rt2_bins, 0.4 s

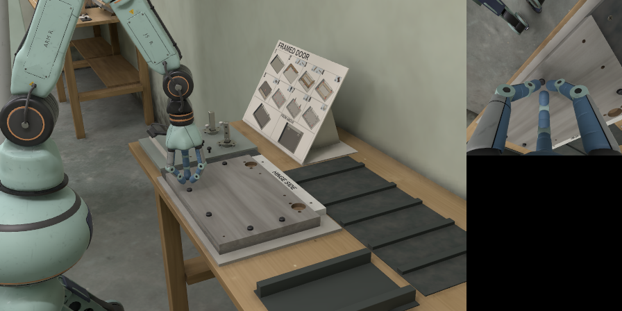R 308 -84 55, 0 -1 -100, 97 24 0, 11, tips 0 -15 146, 11 6 146, -11 6 146. Base. Camera -71 -1340 699, 34 84 -41, 92 -40 -5

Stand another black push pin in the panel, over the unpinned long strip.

0 136 176 134 128 129 119 210 128 128 128 128 129 127 128 128 128 128 128 128
